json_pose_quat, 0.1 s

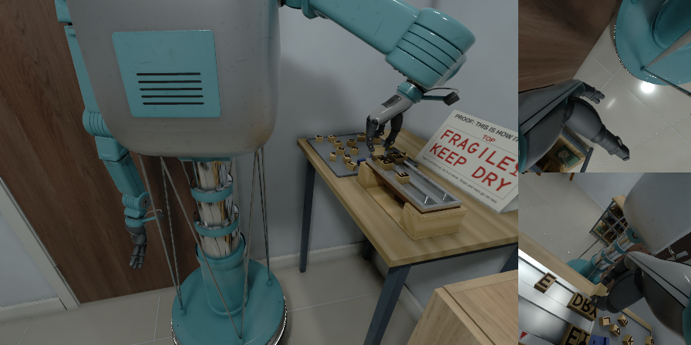R 30 -462 939, 0 0 -100, -20 98 0, 13, tips 15 25 124, 15 63 125, 7 45 63. L -73 279 542, -82 -3 -57, -54 -29 79, 96, tips 15 12 123, 21 -106 124, 4 -106 125. Base. Camera -648 -204 1268, 85 8 -52, 8 -100 -3
{"right": {"position": [0.030, -0.462, 0.939], "rotation": [0.002, -0.100, 0.995, 0.001], "gripper": 0.013, "thumb": [0.015, 0.025, 0.124], "index": [0.015, 0.063, 0.125], "middle": [0.007, 0.045, 0.063]}, "left": {"position": [-0.073, 0.279, 0.542], "rotation": [0.285, 0.716, -0.522, -0.364], "gripper": 0.096, "thumb": [0.015, 0.012, 0.123], "index": [0.021, -0.106, 0.124], "middle": [0.004, -0.106, 0.125]}, "base": [0.000, 0.000, 0.000]}

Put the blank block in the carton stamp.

{"right": {"position": [0.000, -0.487, 0.939], "rotation": [-0.002, -0.131, 0.991, 0.002], "gripper": 0.000, "thumb": [0.016, 0.039, 0.121], "index": [0.017, 0.050, 0.121]}, "left": {"position": [-0.074, 0.279, 0.542]}}
